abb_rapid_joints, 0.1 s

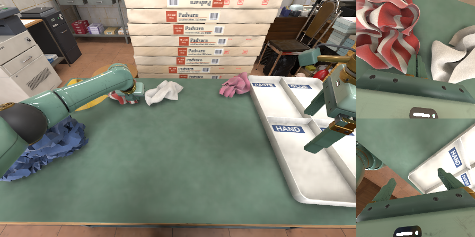R joints 119 70 -87 128 152 -127 44, 380 -300 1042, 0 0 -100, 87 -50 0, 110. L joints 84 24 -81 58 75 -69 59, 730 202 837, 51 -1 -86, -1 -100 0, 2. Torso joints 262. Base. Head 0 48. Camera 176 0 1295, 67 0 -74, 0 -100 0
T_ROB_R: MoveAbsJ [119.1,70.3,-87.3,127.7,152.4,-127.3,44.4], vmax, fine, tool0;
T_ROB_R: g_MoveTo 110.0;
T_ROB_L: MoveAbsJ [83.6,23.6,-81.0,58.3,75.4,-69.1,59.1], vmax, fine, tool0;
T_ROB_L: g_MoveTo 2.4;
Set_torso [262.4];
Set_base [0.0,0.0,0.0];
Set_head [0.1,47.9];

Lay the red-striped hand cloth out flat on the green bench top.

T_ROB_R: MoveAbsJ [119.0,70.3,-87.4,127.6,152.4,-127.3,44.4], vmax, fine, tool0;
T_ROB_L: MoveAbsJ [83.5,23.5,-81.1,58.1,75.3,-68.9,59.1], vmax, fine, tool0;
T_ROB_L: g_MoveTo 1.2;
Set_base [0.2,-0.1,0.0];
Set_head [0.0,47.9];
